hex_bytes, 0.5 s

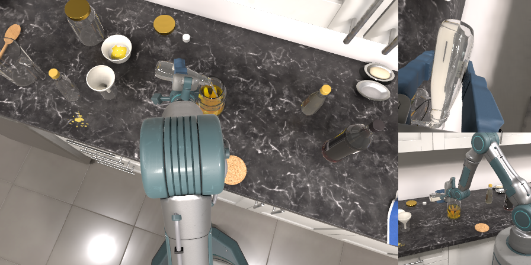R -54 833 475, -10 35 93, 15 -92 36, 52. Camera 1040, 1 95 30, 100 -1 0

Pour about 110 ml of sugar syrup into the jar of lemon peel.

7EC8337FE7F87FD893876
